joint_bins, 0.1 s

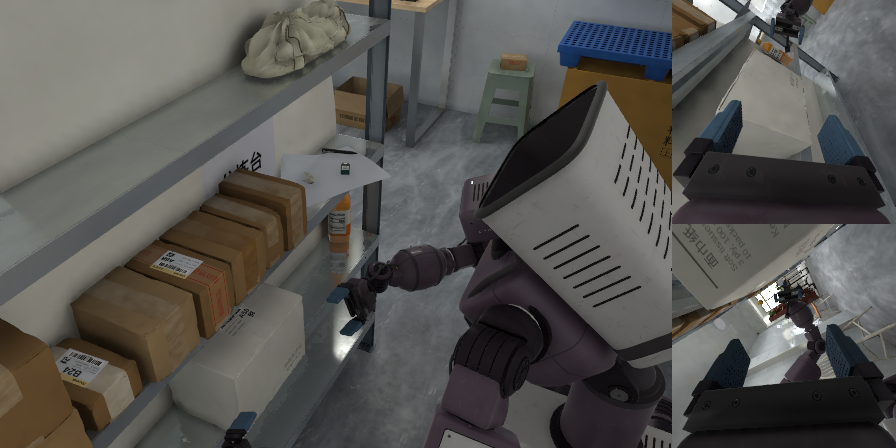R joints 65 47 -32 107 -63 31 -144, 674 -10 681, 15 99 -6, -37 0 -93, 94. L joints 44 46 24 85 -55 91 -154, 669 391 680, 16 -99 -6, -38 0 -93, 94. Torso joints 5. Camera 171 996 1750, 38 -73 -57, -89 -46 0

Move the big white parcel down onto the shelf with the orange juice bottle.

done
